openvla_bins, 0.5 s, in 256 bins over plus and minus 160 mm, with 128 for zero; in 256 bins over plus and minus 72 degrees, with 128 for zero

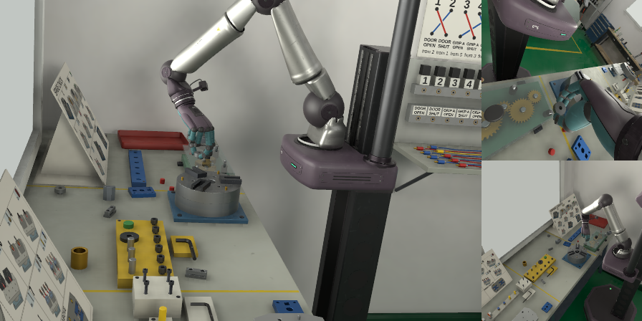R -119 -23 1800, -11 95 30, 75 28 -59, 22, tips 15 29 123, 23 66 125, 6 65 124, -10 42 56, -21 42 51. Base. Camera 631, 11 -95 -30

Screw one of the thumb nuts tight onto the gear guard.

127 135 131 128 128 128 19 129 129 128 129 128 129 128 128 128 127 129 128 128 128 128 128 128 128
